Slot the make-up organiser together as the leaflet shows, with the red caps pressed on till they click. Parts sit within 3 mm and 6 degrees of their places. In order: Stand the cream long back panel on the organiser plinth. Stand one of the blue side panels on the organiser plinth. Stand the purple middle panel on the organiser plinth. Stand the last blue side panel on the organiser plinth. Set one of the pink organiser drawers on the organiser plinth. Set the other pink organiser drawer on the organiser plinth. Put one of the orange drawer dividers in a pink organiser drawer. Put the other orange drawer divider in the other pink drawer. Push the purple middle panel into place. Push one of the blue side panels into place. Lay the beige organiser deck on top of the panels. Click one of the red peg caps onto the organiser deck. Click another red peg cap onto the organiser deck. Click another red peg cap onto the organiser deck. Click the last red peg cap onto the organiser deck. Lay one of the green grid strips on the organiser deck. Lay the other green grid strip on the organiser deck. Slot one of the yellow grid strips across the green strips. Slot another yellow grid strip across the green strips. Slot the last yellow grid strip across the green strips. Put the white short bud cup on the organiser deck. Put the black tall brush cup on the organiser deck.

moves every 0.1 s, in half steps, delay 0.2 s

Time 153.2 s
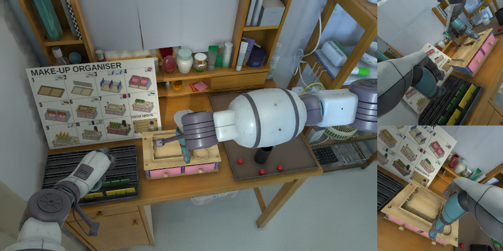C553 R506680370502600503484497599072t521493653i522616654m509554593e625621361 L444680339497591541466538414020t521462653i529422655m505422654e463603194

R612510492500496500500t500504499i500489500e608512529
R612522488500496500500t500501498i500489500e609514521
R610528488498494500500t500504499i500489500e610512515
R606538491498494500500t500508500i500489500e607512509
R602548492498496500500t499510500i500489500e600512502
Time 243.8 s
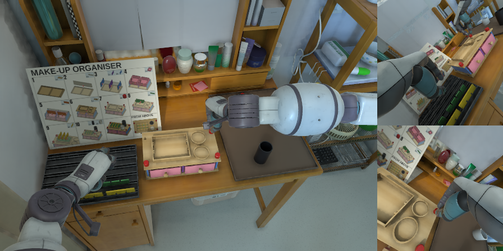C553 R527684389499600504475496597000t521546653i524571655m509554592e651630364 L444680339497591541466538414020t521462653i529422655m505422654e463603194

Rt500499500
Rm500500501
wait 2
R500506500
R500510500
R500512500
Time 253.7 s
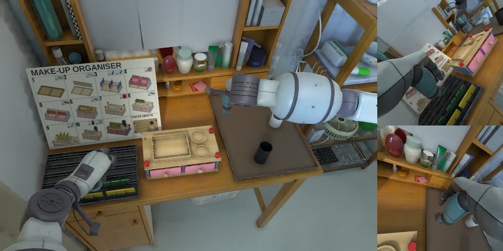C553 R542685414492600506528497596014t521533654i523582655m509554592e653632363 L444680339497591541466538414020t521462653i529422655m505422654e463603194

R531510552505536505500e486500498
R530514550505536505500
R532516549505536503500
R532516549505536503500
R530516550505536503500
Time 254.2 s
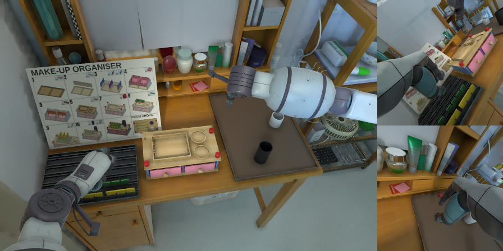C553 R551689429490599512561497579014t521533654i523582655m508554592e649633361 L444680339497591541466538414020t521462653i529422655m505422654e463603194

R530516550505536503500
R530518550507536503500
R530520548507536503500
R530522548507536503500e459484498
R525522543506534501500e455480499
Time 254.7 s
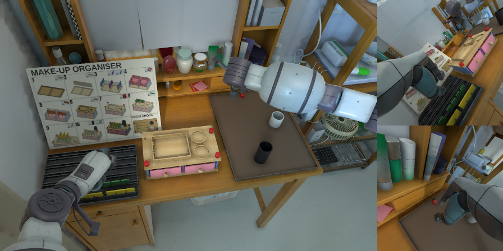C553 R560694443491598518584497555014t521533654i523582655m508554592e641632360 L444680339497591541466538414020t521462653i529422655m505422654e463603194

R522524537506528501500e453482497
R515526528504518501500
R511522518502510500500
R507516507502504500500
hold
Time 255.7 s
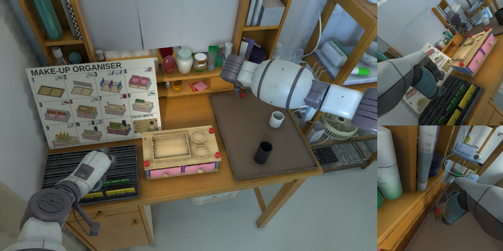C553 R565701452494597524594497535014t521533654i523582655m508554592e630628359 L444680339497591541466538414020t521462653i529422655m505422654e463603194

R511528502
R506528501
R502522502
R500514500
R500510500t501500500
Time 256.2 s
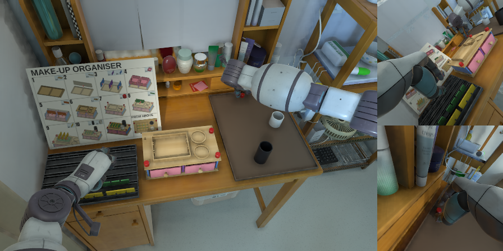C553 R567706453494597524594497535014t521534653i523582655m508554592e629629357 L444680339497591541466538414020t521462653i529422655m505422654e463603194

R502510502500500498500
hold
hold
hold
hold
R502506502t500503500i500496500
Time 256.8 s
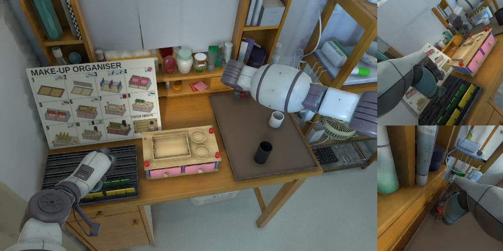C553 R566707453494597524594497535013t521535653i523582655m508554592e628629357 L444681339497591541466538414020t521462653i529422655m505422654e463603194

R502502502t500504500i500495500
Rt500505500i500495500
Rt500505500i501495500
R502502502t501506500i501495500m500500501
Rt501507500i501495500
Rt500507499i500495500
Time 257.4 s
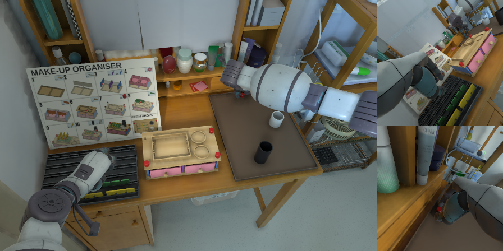C553 R566706453494597524594497535009t521536654i523577655m508554592e629629357 L444680339497591541466538414020t521462653i529422655m505422654e463603194

R502502502t500504499i500497499
R502494502t501507498i501494498m500500498
R502486502t501510497i502491497m501499496
R502480502t501509497i501492497
R500482500t500505498i500495498m500500496
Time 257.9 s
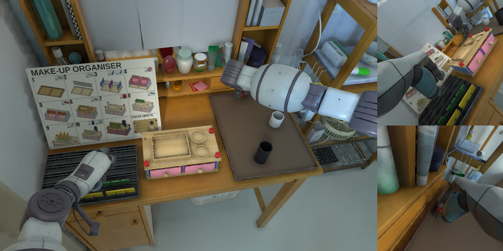C553 R567706453495597524594496535004t521540654i524574655m508554593e629629357 L444680339497591541466538414020t521462653i529422655m505422654e463603194

Rt500504499i500496499m500500496
Rm500500496
Rm500500497
R500500500m500501498
R500498498
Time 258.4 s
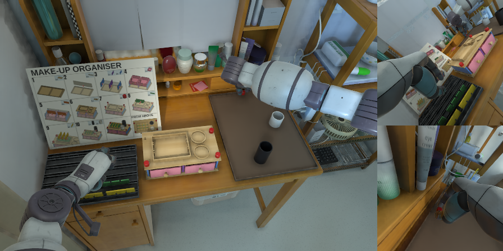C553 R567703453495597524594496535004t521540653i524574655m509553586e630629358 L444680339497591541466538414020t521462653i529422655m505422654e463603194

R491486491
R477472481500496500500
R454460467500486500500e513500504
R436460454500474500500t501505499m500500499e515504504
R426462445500466500500t501506498i501494498e512508500
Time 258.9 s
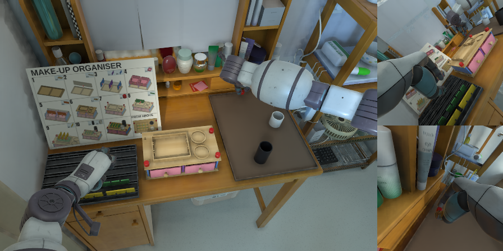C553 R564699451495597524593496536004t521540653i524574655m509554584e631629358 L444680339497591541466538414020t521462653i529422655m505422654e463603194

R424466441498464500500t501507498i501493498m500501497e508508499
R420470442498464500500t501508498i501492497e502506498
R418474442498462500500t501509498i501491497m500500497e495504497
R418476442500462500500t501508498i501493498m500500497e493502497
R420474442500462502500t501509498i501492498e491498497
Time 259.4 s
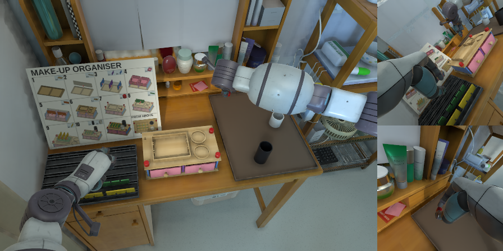C553 R545690437488597522579496561004t521540653i524573655m509555582e633630358 L444680339497591541466538414020t521462653i529422655m505422654e463603194

R419480440498464502500t501508498i501493498e487498496
R419480440498464502500t501509498i501491498e483496495
R419484440498462500500t501507498i501492498e481496495
R417482440500462500500t501508498i501491497e479494495
R417484440500462502500t501509498i502490497e477494494
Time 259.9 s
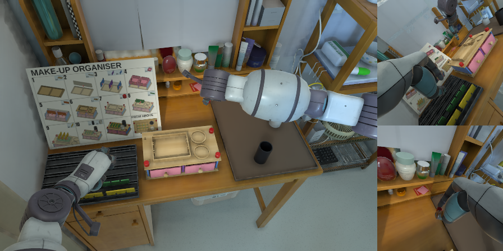C553 R523684421482597516554496584004t521540653i524574655m509555579e630630357 L444680339497591541466538414020t521462653i529422655m505422654e463603194

R417486440500462502500e474494492
R417486440498462502500e470490491
R417490440498464502500t501510497i501491497e468492491
R417490440500464502500e467476499
R417494440500462502500e464452514
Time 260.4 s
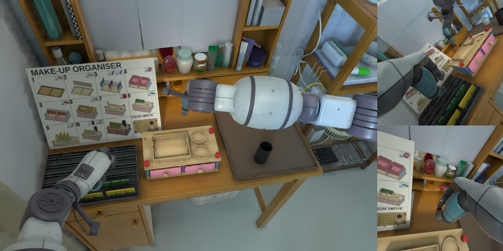C553 R501680405478597509522496598004t521540653i525573655m509555579e622628355 L444680339497591541466538414020t521462653i529422655m505422654e463603194

R416494443498462502500e459430521
R420502442498464502500e455440509
R427512447498468502500e456470489
R436518454498474502500e460492476
R456524469498484502500
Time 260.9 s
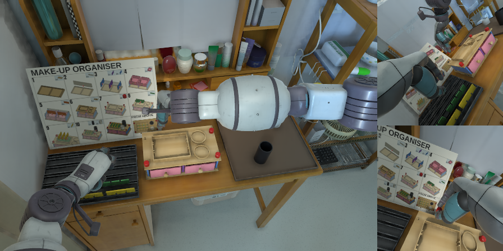C553 R479679388476597501488496599004t521540653i524573655m509555579e611616357 L444680339497591541466537414020t521462653i529422655m505422654e463603194

R477526483
R493518495
Rt501506499i501494498
Rt501504499i501496499m500500501
Rm500500503
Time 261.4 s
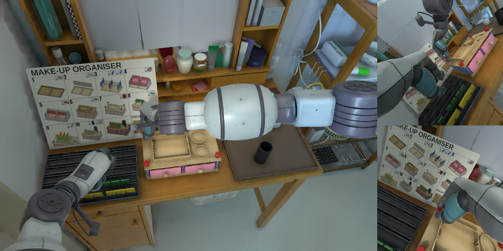C553 R468684380476597497475496597004t521540653i524573655m509555579e604616351 L444681339497591541466538414020t521462653i529422655m505422654e463603194

hold
Rm500500503
hold
hold
R498504498502498500500
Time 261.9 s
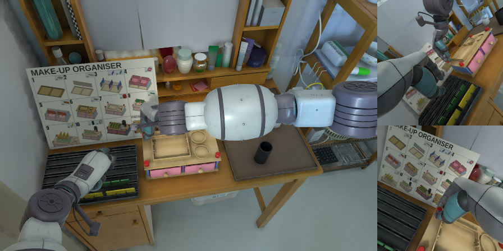C553 R468684381475597498475496597004t521540653i524574655m509555583e604616351 L444680339497591541466538414020t521462653i529422655m505422654e463603194

R497506496504498499500
R497506496506498501500
R497504496
hold
R500500500502500500500
R500502500
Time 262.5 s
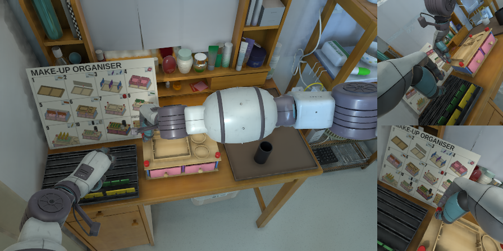C553 R468685380475597500474493596004t521540653i524574655m509555583e604616351 L444680339497591541466538414020t521462653i529422655m505422654e463603194

R500506500
R500508500
R500508500
R500508500
R500508500
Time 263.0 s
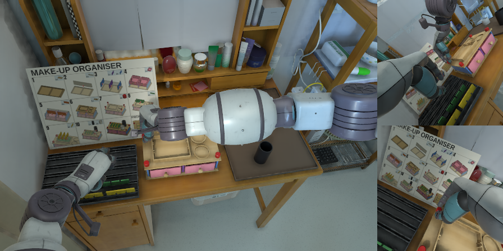C553 R468686380475597501474492596004t521540653i524574655m509555583e604617350 L444680339497591541466538414020t521462653i529422655m505422654e463603194

hold
R500502500
hold
hold
R500504500t501505499i500494498
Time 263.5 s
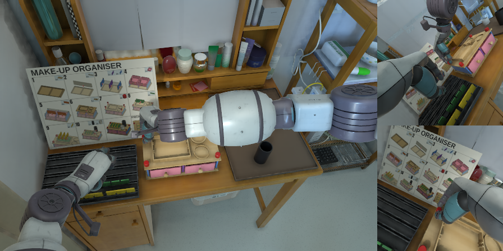C553 R468688380475597501474492596004t521540653i524574655m509555583e603617350 L444680339497591541466538414020t521462653i529422655m505422654e463603194

R500506498
R500508498
R500510500t502506499m500500499
Rt501507499i501492498m500500498
Rt501508498i501491497m500500497
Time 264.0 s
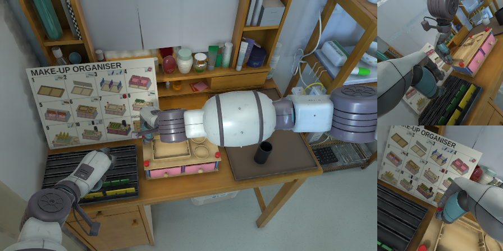C553 R468688380475597501474492596004t521540653i524574655m509555583e603618349 L444680339497591541466538414020t521462653i529422655m505422654e463603194

R500506500t501509498i501490497
R500502502t501509497i502488496m500500498
R498498502t501510497i502487496
R498494500t501511497
Rt501510498i501490497
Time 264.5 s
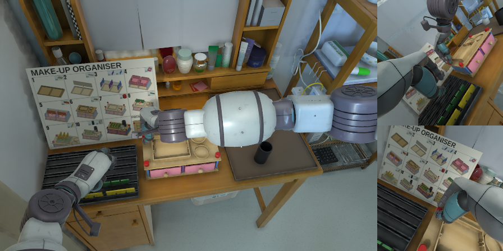C553 R468688380475597501474492596003t522540653i524573655m509555580e603618350 L444681339497591541466538414020t521462653i529422655m505422654e463603194

Rt501506499i501494498
Rt501505499i501495499
Rm500500501
Rm500500502
hold
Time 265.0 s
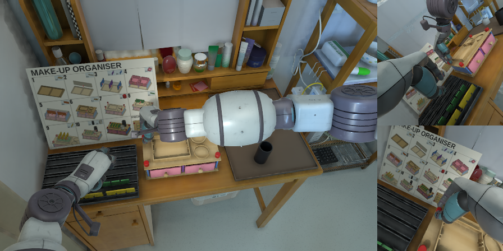C553 R468687380475597501474492596004t521540653i524573655m509555579e603618350 L444680339497591541466538414020t521462653i529422655m505422654e463603194

hold
R500496500
R500492500
hold
hold
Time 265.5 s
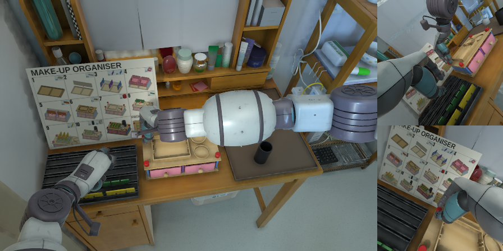C553 R468687380475597501474492596004t521540653i524574655m509555581e603618350 L444680339497591541466538414020t521462653i529422655m505422654e463603194

hold
R500500500
hold
hold
hold
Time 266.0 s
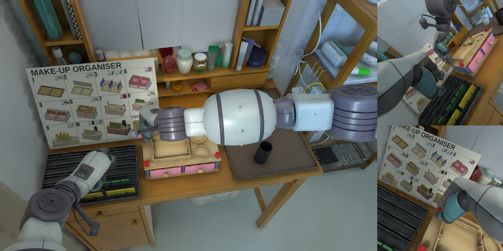C553 R468686380475597501474492596004t521540653i524574655m509555581e603617350 L444680339497591541466538414020t521462653i529422655m505422654e463603194

R500496500
R500494500e501492508
Re501492506
hold
R500500500
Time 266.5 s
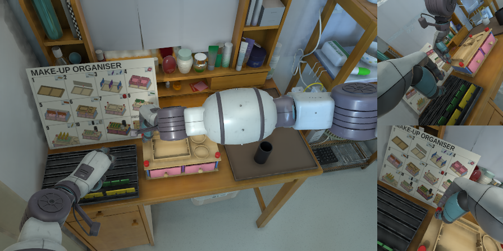C553 R468685380475597501474492596004t521540653i524574655m509555581e604617351 L444680339497591541466538414020t521462653i529422655m505422654e463603194

R500504500
R500508500
R500508500
R500508500
R500508500
